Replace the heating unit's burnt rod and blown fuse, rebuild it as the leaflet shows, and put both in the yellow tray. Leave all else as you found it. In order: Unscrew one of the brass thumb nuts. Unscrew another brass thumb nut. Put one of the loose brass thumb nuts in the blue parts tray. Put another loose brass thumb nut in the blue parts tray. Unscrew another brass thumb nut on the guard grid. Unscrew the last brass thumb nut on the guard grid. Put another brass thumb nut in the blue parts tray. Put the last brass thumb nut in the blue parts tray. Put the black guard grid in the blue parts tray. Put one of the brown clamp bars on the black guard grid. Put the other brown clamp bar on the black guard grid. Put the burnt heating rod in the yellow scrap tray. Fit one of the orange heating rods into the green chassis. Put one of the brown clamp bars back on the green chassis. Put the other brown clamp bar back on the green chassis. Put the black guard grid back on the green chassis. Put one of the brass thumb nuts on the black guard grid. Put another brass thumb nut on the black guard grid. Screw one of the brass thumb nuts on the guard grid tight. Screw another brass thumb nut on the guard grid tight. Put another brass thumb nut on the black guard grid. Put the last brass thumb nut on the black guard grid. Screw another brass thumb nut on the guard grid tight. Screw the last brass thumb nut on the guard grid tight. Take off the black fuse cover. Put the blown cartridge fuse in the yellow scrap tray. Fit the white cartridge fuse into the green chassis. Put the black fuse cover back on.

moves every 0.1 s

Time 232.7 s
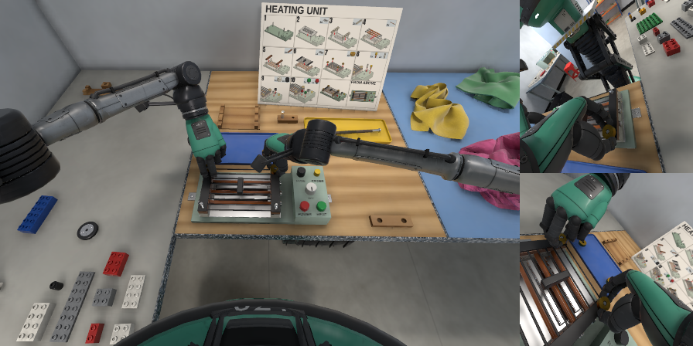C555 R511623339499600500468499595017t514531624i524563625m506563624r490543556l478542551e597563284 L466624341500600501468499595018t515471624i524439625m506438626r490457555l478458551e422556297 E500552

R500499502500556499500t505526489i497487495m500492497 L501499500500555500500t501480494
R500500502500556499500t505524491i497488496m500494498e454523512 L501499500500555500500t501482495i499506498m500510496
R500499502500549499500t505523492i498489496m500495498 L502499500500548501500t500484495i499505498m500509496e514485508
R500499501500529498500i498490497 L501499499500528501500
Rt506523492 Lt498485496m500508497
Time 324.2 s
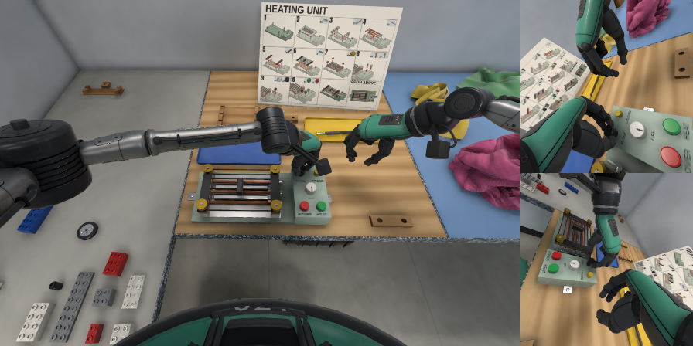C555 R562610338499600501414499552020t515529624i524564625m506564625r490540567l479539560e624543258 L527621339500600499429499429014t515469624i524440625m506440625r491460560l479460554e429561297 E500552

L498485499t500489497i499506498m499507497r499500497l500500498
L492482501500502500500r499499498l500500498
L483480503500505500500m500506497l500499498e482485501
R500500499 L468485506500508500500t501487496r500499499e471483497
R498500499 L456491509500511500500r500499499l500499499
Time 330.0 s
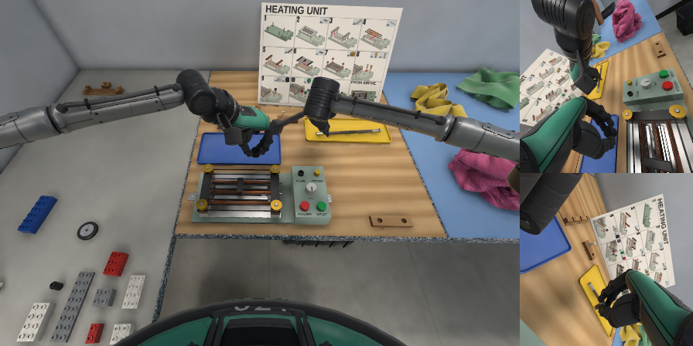C555 R546614369552585506485502599000t515539624i524554625m506553625r490543556l478542551e593555291 L498611346499600499413499450014t514469624i525441625m506440625r490457556l478459551e406550291 E500552

R523506544505507478500e462501520
R523511540504505483500e464504516
R521516536503503489500e469506510
R517522531502501495500e471508506
R515524527
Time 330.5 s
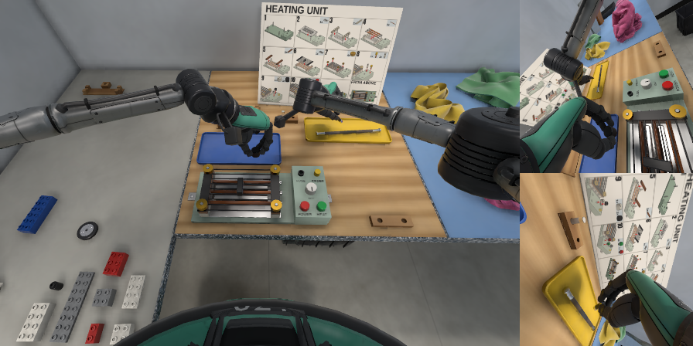C555 R556620387570571504493501600000t515539624i524554625m506553625r490543556l478542551e574557299 L498611345499600499413499450014t514469624i525441625m506440625r490457556l478459551e406550291 E500552

R513522523
R510519516
R506514509501499500500
R502510504
R500508501
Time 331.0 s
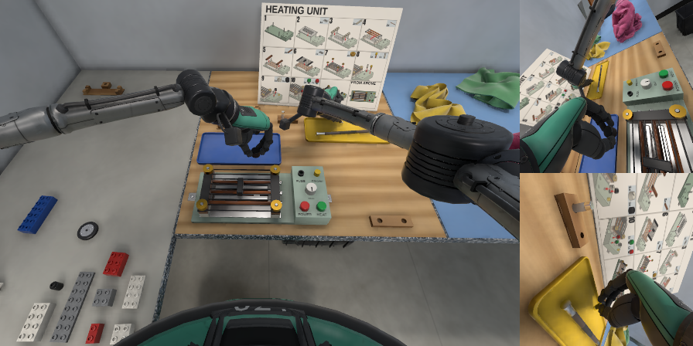C555 R561629395571571505493500600000t515539624i524554625m506553625r490543556l478542551e563560299 L498611345499600499413499450014t514469624i525441625m506440625r490457556l478459551e406550291 E500552

hold
R500501499
hold
hold
Rt501508497
R500500500t500504498i499499499m500500499r500499501l500499501
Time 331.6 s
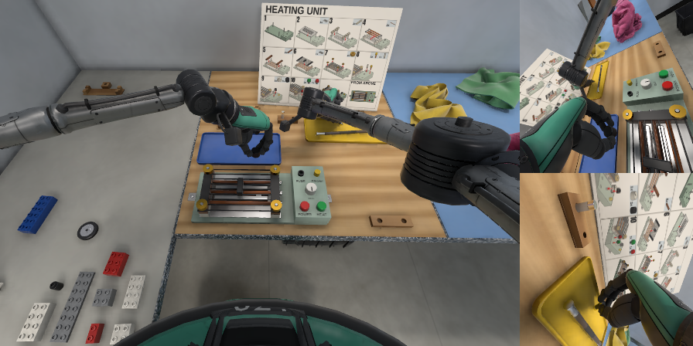C555 R561631395570571506493499600000t515539624i524554625m506553625r490543556l478542551e563561299 L498611346499600499413499450014t514469624i525441625m506440625r490457556l478459551e406550291 E500552

Rt500495500i499506500m500508500r500498506l500499503 Lt502488497i498505498m500508496
Rt500489501i500511500m500513501r500499506l501497506
Rt500488501i500511500m500513501r500499504l501498507
Rt500492501i500508500m500510501r500500502
Rt500497500i500503500m500503500r500500502 Lm500506498
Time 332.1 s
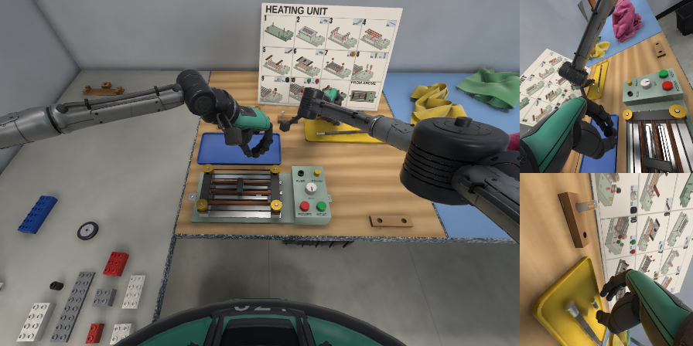C555 R561631395570571506493499600025t515527624i524567625m506568625r490541563l479539559e563561299 L498611346499600499413499450014t515470624i524440625m506441625r490457556l478459551e406550291 E500552

Rr500500502
Ri500499500m500498500r500500502
Rm500499500
R501500500r500499501
Rr500499501
hold
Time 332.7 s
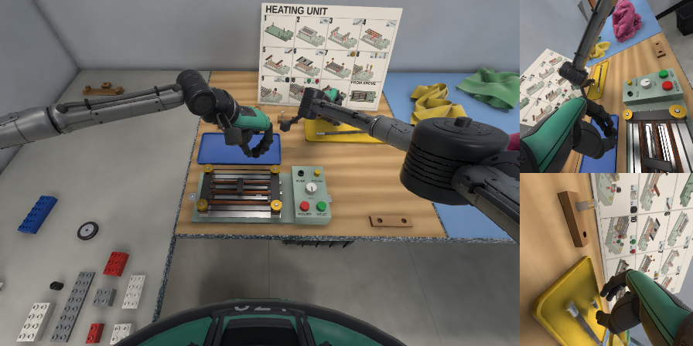C555 R561631395570571506493499600024t515527624i524566625m506567625r490540566l479539559e563561299 L498611346499600499413499450014t515470624i524440625m506441625r490457556l478459551e406550291 E500552

hold
R500499499
R499494500
R499489500 Lt500488497m500507497
R500485500
R498483500500500501500
